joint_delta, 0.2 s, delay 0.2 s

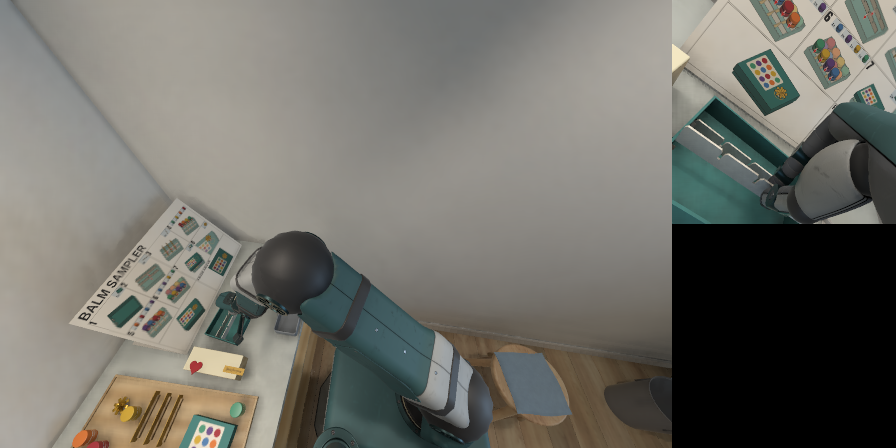R joints -74 45 112 -20 -4, 207 553 57, 7 9 -99, 22 97 10, 0, tips 15 39 125, 17 52 126, 6 44 68. Torso joints 689. Base. Head 9 51. Camera 15 185 815, 62 10 -78, 16 -99 0

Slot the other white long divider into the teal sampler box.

R500509495495500501t501509497i501492497m500501495 B500500500
